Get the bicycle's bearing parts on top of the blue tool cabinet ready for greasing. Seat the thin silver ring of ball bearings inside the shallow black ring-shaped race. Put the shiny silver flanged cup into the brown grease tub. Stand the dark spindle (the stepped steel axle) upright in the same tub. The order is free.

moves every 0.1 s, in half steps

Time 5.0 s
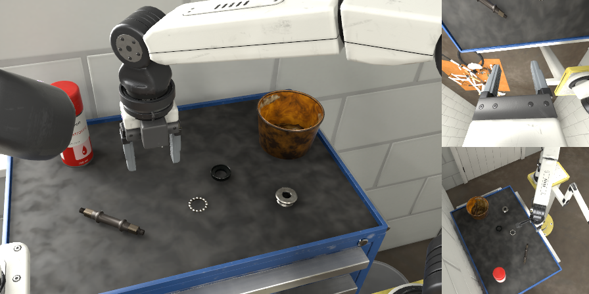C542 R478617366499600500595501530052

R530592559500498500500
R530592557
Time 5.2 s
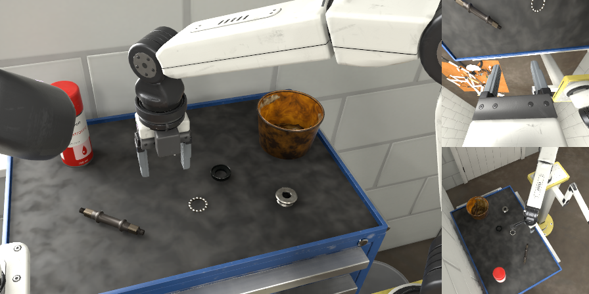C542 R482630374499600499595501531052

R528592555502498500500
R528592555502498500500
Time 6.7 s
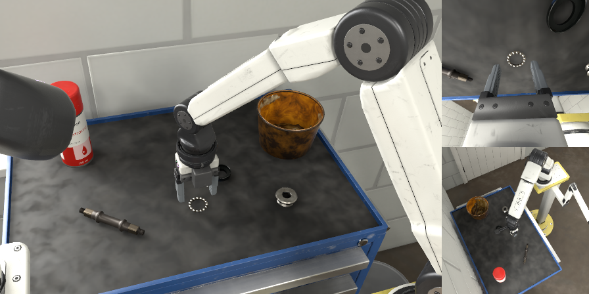C542 R493665394499600500594501533052

R504536498
R502528498
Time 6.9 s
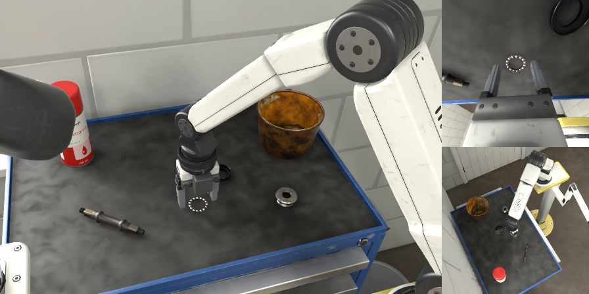C542 R493670393499600500594501533052

R502518500
R500508500
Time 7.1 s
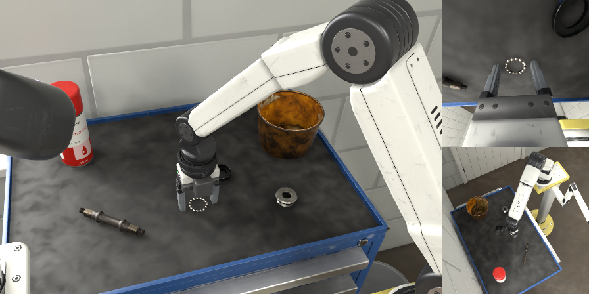C542 R493672393499600500594501533052

hold
hold
R500500500500498500479
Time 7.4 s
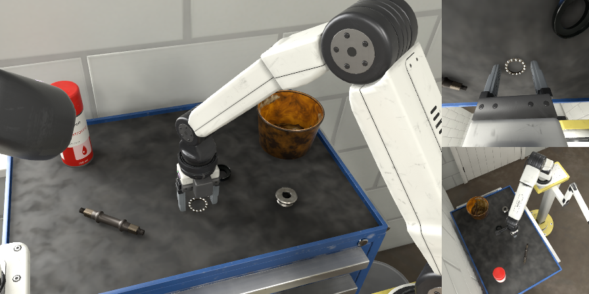C542 R493672393499600500595501533052

hold
R500500500500500500500
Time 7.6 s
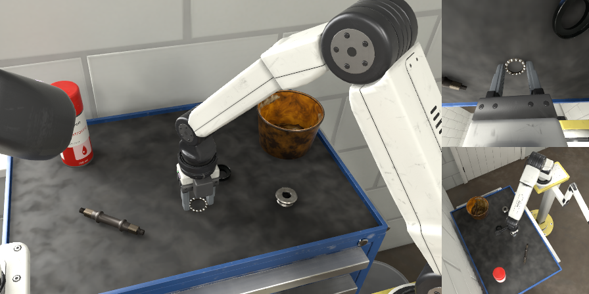C542 R493672393499600500594501534036

hold
hold
hold
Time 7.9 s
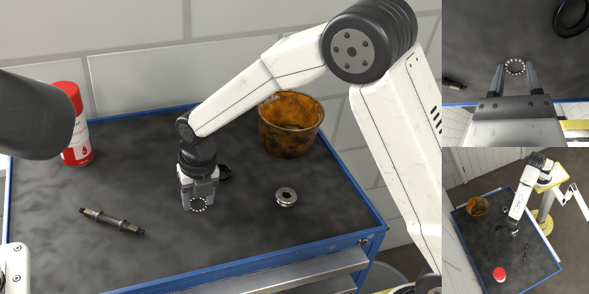C542 R493672393499600500594501533036

R500500500500500500490
hold
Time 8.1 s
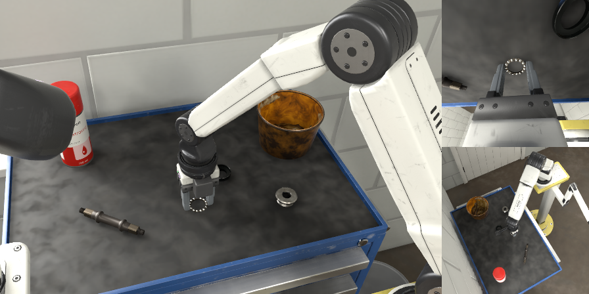C542 R493672393499600500594501533036

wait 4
R500484500502500500500
R502466504504500502500
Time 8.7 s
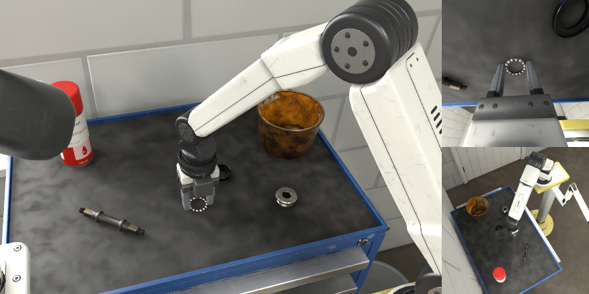C542 R493671393499600500594501533036

R511452522514502505500
R522452541522502507500
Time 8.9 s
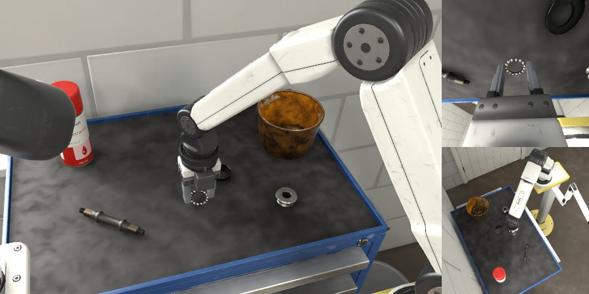C542 R494667394498600502594501533036

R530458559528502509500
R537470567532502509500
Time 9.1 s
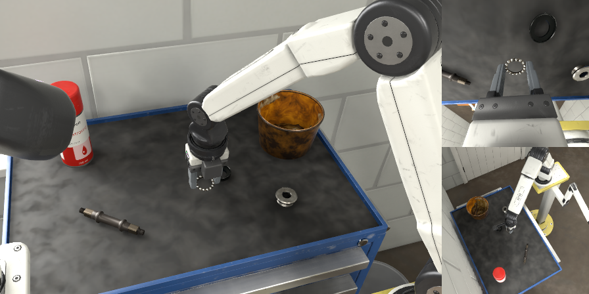C542 R497661401494599514595501532036

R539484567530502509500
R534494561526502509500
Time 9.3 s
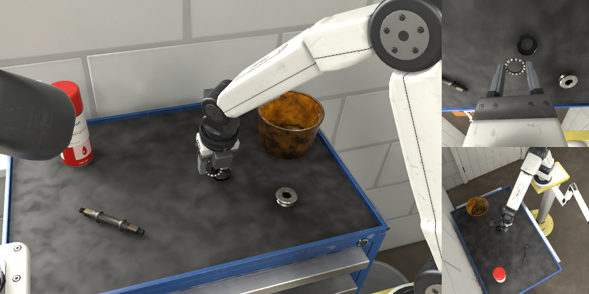C542 R500659406491597523595501532036

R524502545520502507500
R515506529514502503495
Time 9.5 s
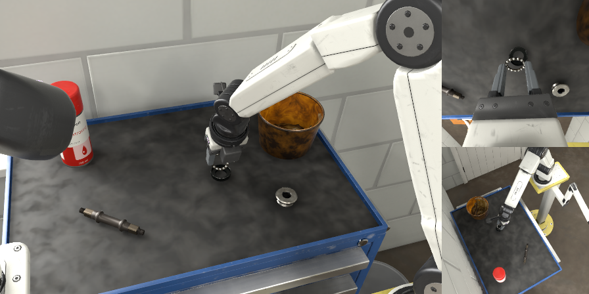C542 R504659413488594532595501531026

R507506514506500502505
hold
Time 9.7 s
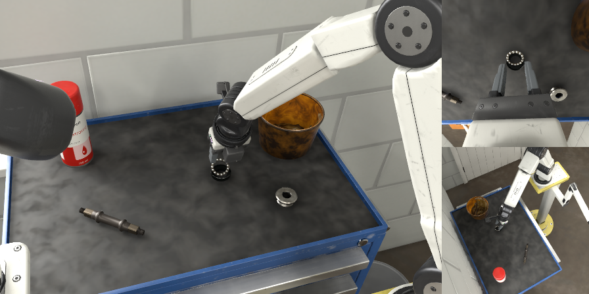C542 R505660415488593535595501531031

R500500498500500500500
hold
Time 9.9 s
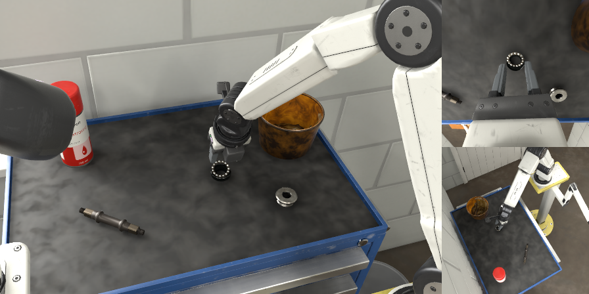C542 R505660415487593535595501531031

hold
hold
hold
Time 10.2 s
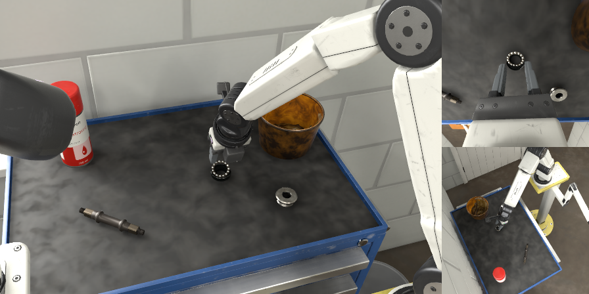C542 R505660415488593535595501531031

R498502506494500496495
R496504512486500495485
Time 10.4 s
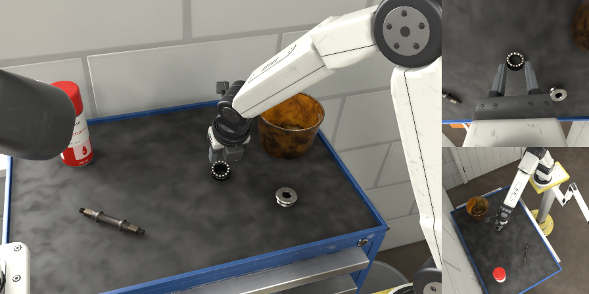C542 R504660416489594532595500531031

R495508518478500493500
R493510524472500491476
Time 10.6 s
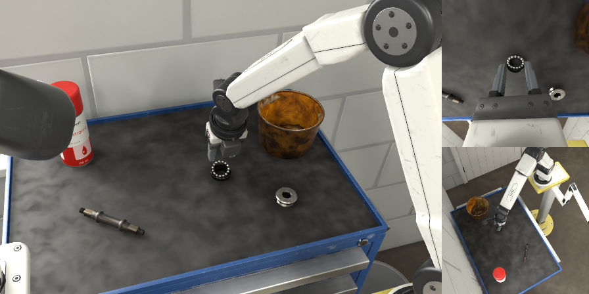C542 R504661417492597524595501531029

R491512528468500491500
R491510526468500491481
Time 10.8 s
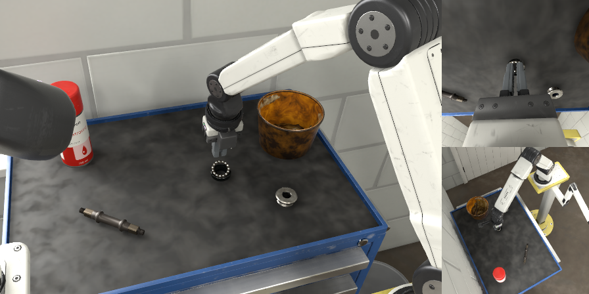C542 R503662420495599513595501531000

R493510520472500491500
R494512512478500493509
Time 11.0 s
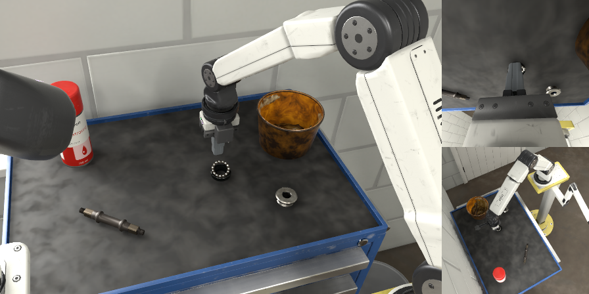C542 R502663422498600503595501531000

R496518508
R498522506496500500509
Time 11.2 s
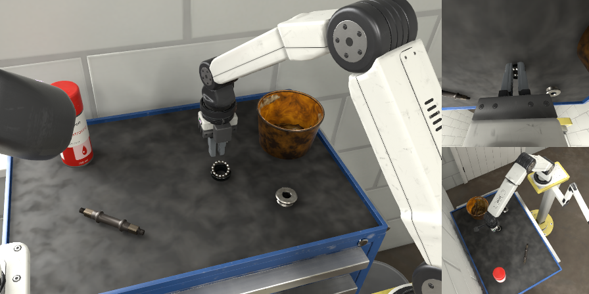C542 R502665423499600500595501531008

R500520502
R502518496500500500503
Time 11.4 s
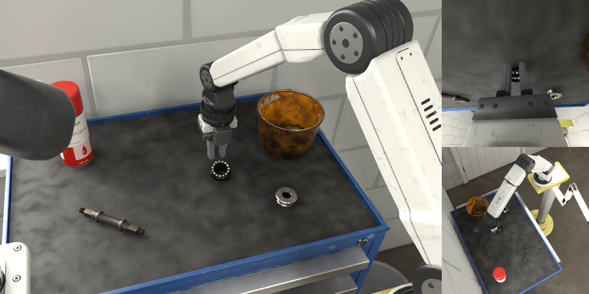C542 R502667423499600499595502530016

R502510492
R502504490
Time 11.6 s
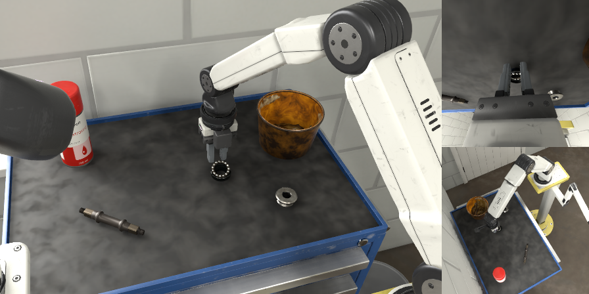C542 R502668422499600499595501531016

R502500490
R504500490500500500505
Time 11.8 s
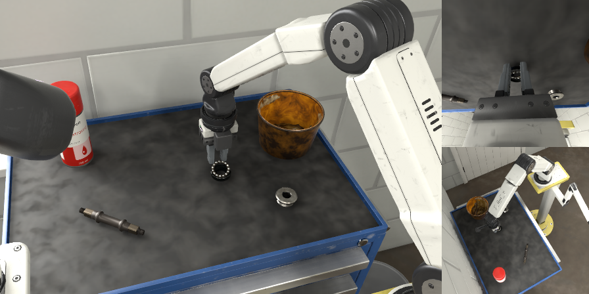C542 R502668421499600499595501531021

R504500490
R504498490500500500506
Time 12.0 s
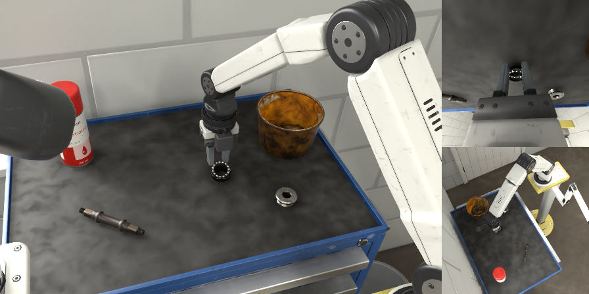C542 R503668420499600499595501531026

R502492488
R502486488500500500509
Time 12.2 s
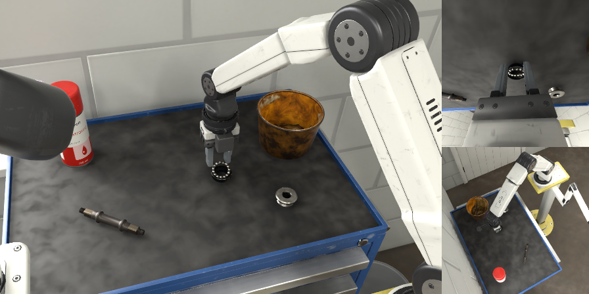C542 R503667419499600500595501531035

R503478484
R505474482500500500508
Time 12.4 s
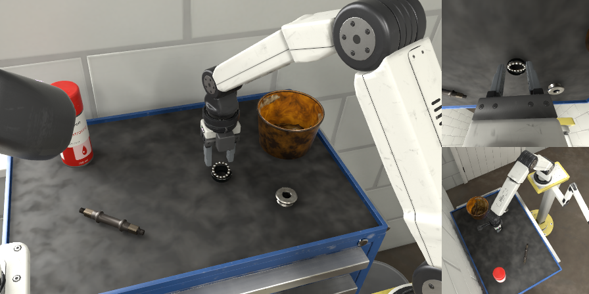C542 R503665417499600500595501531043

R505472478
R505476480
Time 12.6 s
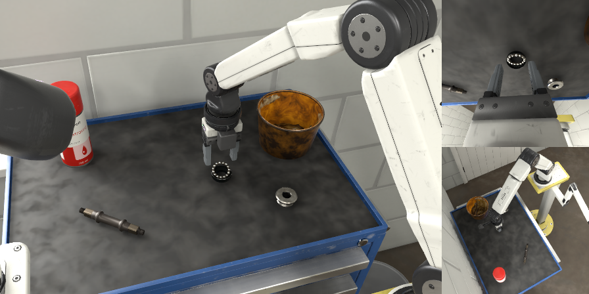C542 R504662415499600500595501531044

R503484486
hold
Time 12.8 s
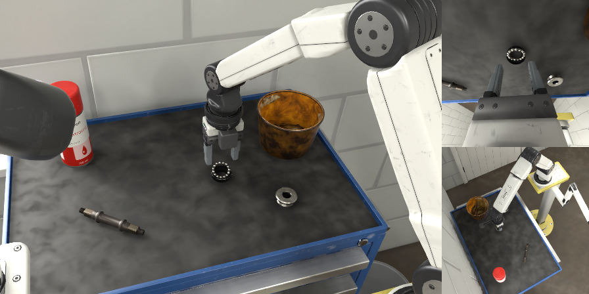C542 R504661414499600500595501531044

hold
hold
R498502504506500502495
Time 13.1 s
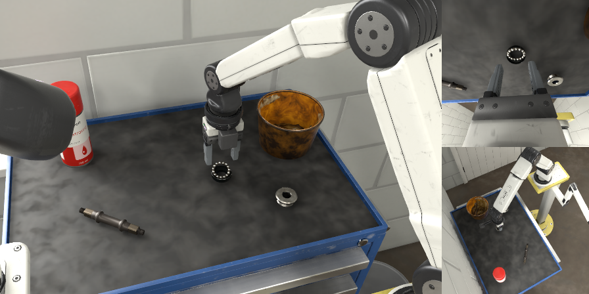C542 R504661414499600500595501531044

R496502508514500503484
R495502514524502507500
